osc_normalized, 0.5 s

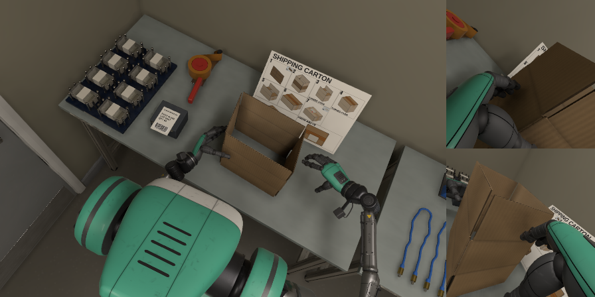R 477 -259 1030, 12 46 -88, 52 73 45, 96, tips 15 -12 123, 21 101 126, 4 106 125, -12 107 121, -27 102 103. L 477 70 974, 51 -86 -1, -86 -51 -1, 96, tips 15 12 123, 21 -106 124, 4 -106 125, -12 -107 122, -28 -104 102. Base. Camera -67 -82 2122, 41 12 -91, 44 -90 8

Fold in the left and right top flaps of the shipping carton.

[-0.013, -0.047, 0.071, -0.072, -0.143, 0.478, -1.00, 0.000, 0.000, 0.000, 0.000, 0.000, 0.000, 0.000, 0.000, 0.000, 0.000, 0.000, 0.000, 0.000, 0.000, 0.000, 0.000, 0.000, 0.000, 0.000, 0.000, 0.000, -1.00, 0.000, 0.000, 0.000, 0.000, 0.000, 0.000, 0.000, 0.000, 0.000, 0.000, 0.000, 0.000, 0.000, 0.000, 0.000, 0.000, 0.000, 0.000]
